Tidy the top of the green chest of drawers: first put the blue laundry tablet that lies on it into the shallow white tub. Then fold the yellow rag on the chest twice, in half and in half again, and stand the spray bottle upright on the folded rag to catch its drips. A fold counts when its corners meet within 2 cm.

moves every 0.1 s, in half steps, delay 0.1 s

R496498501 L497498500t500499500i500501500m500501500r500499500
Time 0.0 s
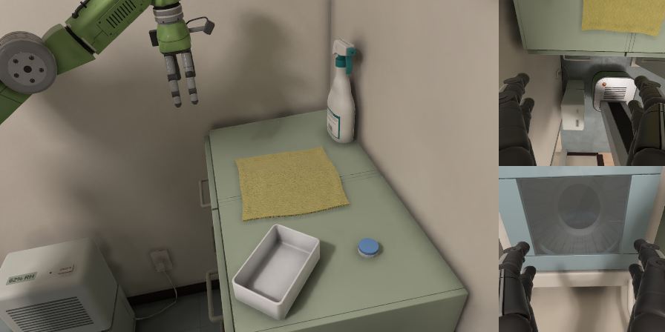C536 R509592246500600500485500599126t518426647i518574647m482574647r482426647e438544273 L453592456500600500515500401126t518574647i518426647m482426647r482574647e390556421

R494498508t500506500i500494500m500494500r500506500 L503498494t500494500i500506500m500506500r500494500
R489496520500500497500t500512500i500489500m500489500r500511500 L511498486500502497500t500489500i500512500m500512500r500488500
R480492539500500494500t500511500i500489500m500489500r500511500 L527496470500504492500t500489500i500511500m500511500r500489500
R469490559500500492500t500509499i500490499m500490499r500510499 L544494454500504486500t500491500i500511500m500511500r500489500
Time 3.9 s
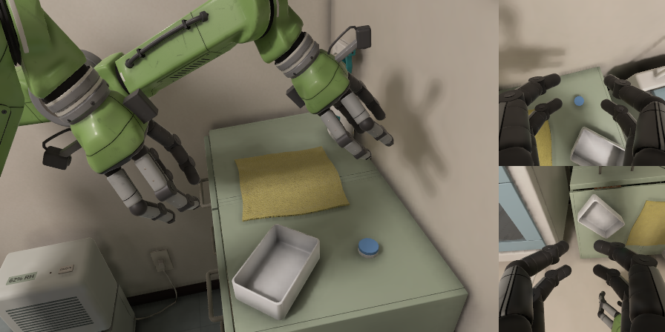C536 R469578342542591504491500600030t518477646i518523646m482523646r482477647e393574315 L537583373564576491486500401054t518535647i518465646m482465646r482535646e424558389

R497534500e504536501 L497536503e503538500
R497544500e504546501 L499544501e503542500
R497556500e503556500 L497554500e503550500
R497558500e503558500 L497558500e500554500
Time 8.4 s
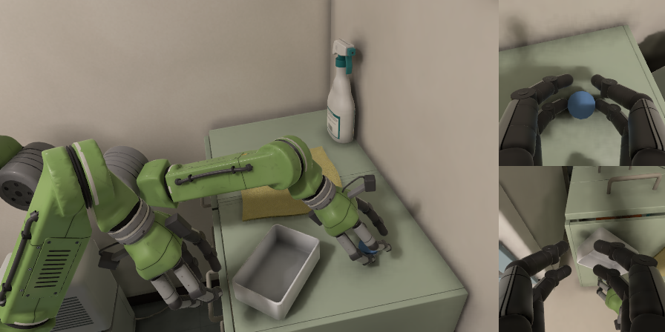C536 R469623341542591504491500600030t518477646i518523646m482523646r482477647e393620315 L544645374564576491486500401021t518518647i518481646m482474647r482525647e428604389

Lt500489496i500515494m500519494r500480494
Lt500492497
Li500506498
Lr500482494
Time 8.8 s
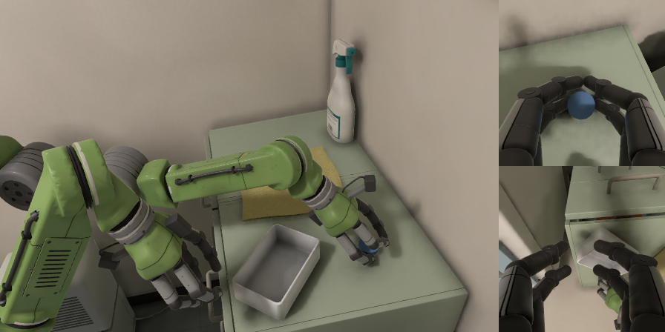C536 R469623341542591504491500600030t518477646i518523646m482523646r482477647e393620315 L544645374564576491486500401000t518509643i518494641m482475646r482524646e428604389

hold
Li500501500
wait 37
L497492500
L497482500
L497460500
L494444500
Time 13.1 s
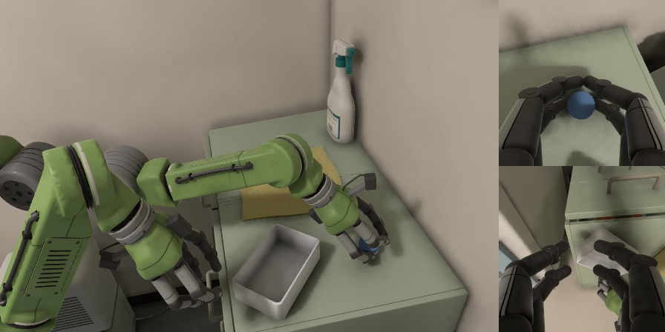C536 R469623342542591504491500600030t518477646i518523646m482523646r482477647e393620315 L544643374564577491486500401000t518508643i518494642m482475646r482524646e428604389

L483436497501504501500
L470440493501508504500
L448454487503514509500
L425470481504522513500
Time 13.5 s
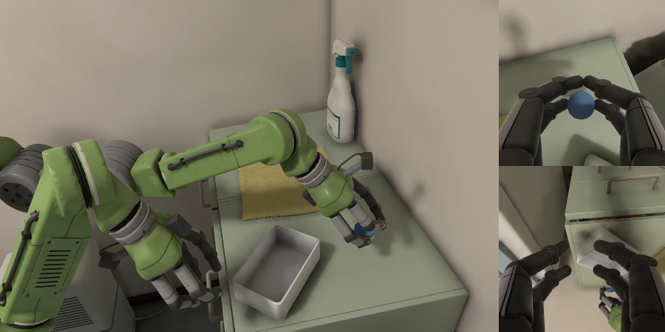C536 R469623341542591504491500600030t518477646i518523646m482523646r482477647e393620315 L540631373562577489483500401000t518508643i518494642m482475646r482524646e427601389

L405486475507528516500
L397492473507530518500
L393496471506530520500
L393494471506530520500
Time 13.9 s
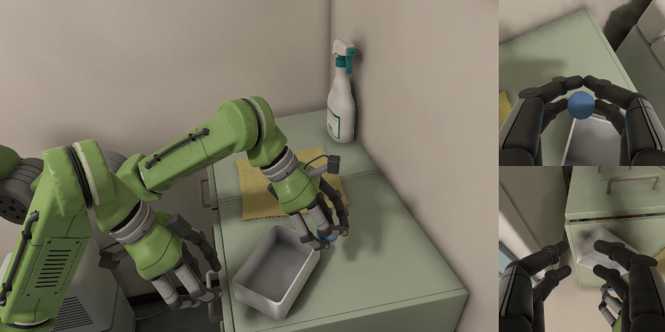C536 R469623342542591504491500600030t518477646i518523646m482523646r482477647e393620315 L521628368552584482465502406000t518508643i518494642m482475646r482524646e419606389

L401498474507530518500
L415498477506526517500
L438500483504520513500e486502497
L459498490501512510500
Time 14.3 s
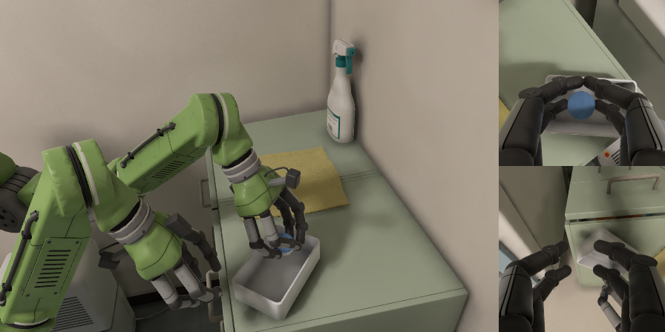C536 R469623342542591504491500600030t518477646i518523646m482523646r482477647e393620315 L502628363539589477448501415000t518508643i518494642m482475646r482524646e411608389

L479498496501506507500
hold
L497500500
hold
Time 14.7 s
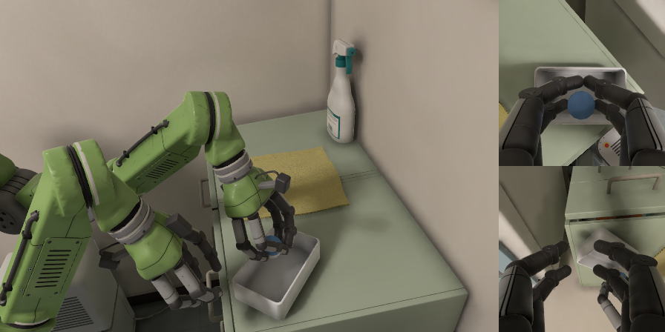C536 R469623342542591504491500600030t518477646i518523646m482523646r482477647e393620315 L498628362535591477444500417000t518508643i518494642m482475646r482524646e410608388

hold
L497502500
L497508500
L500516500
L500522500
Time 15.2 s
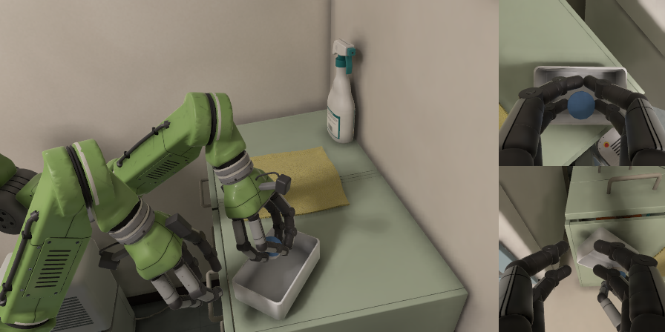C536 R469623342542591504491500600030t518477646i518523646m482523646r482477647e393620315 L498629362535591477444500417000t518508643i518494642m482475646r482524646e410609388

L500530500
L499538501
L499540501
L499538501
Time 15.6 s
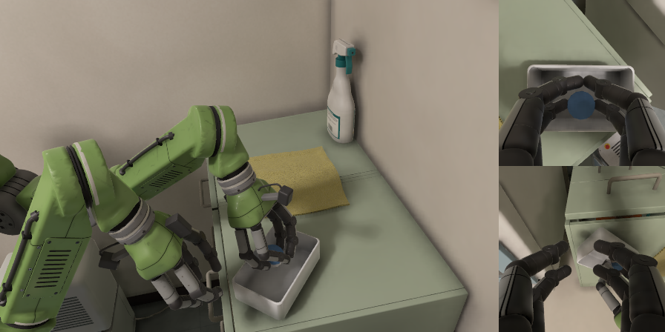C536 R469623341542591504491500600030t518477646i518523646m482523646r482477647e393620315 L499635362535591477444500417000t518508643i518494642m482475646r482524646e409612388

L500532500499500499500
L500528500
L499518501
L499510501t500500499
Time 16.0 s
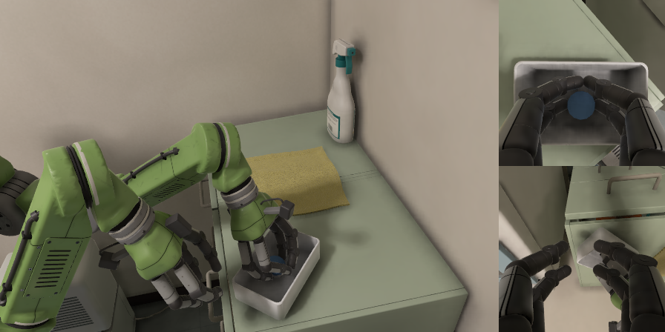C536 R469623342542591504491500600030t518477646i518523646m482523646r482477647e393620315 L499642362535591476444500417000t518508643i518494642m482475646r482524646e407617389

L499504501t500505501i500495501m500512496r500488496
Lt500515503i500483504m500501499r500499499
Lt500521504i500476505m500494500r500507500
Li500480503m500493500r500508500
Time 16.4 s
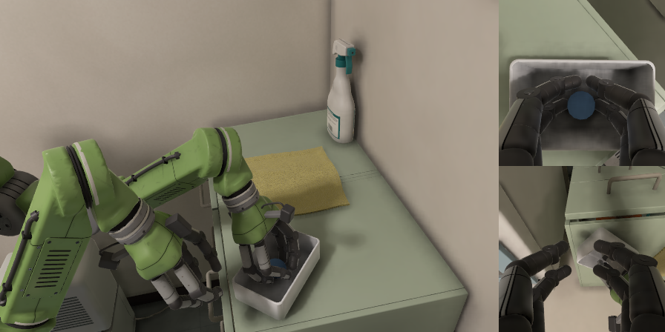C536 R469623342542591504491500600030t518477646i518523646m482523646r482477647e393620315 L499644362535591476444500417010t518515644i518489643m482475646r482524646e407617389

Lt500509501m500494501r500507500
Lm500497500r500503500
hold
hold
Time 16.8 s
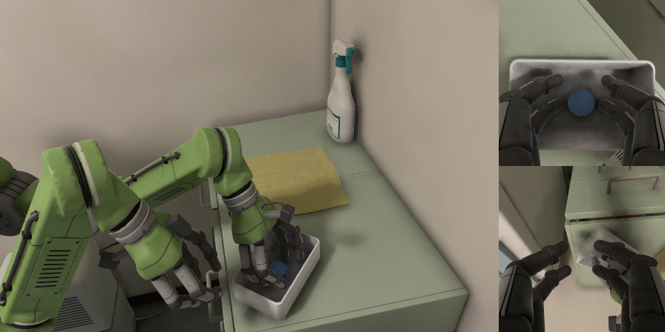C536 R469623342542591504491500600030t518477646i518523646m482523646r482477647e393620315 L499644362535591476444500417047t518532647i518469646m482468646r482532646e407617389

hold
L499490499
L499476499
L497456500
L497442503
L496436516500496500500
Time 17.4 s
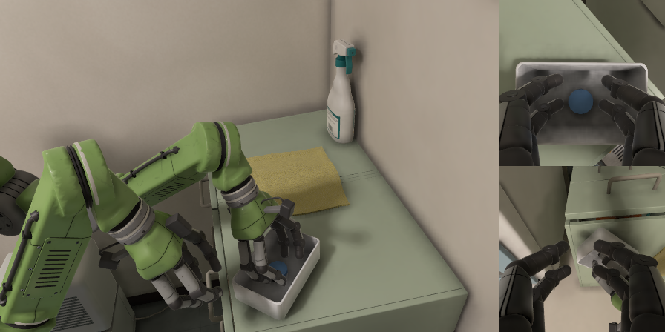C536 R469623342542591504491500600030t518477646i518523646m482523646r482477647e393620315 L499640362535591476444500417047t518532647i518469646m482468646r482532646e408615389

L491440531500494500500t500497500i500502500m500502500r500497500
L487458555500488500500t500495500i500504500m500504500r500495500
R499500501 L483478576500484500500t500495500i500504500m500504500e491498531
R501500513 L481494595499480501500t500495500i500504500m500504500r500495500e484510538
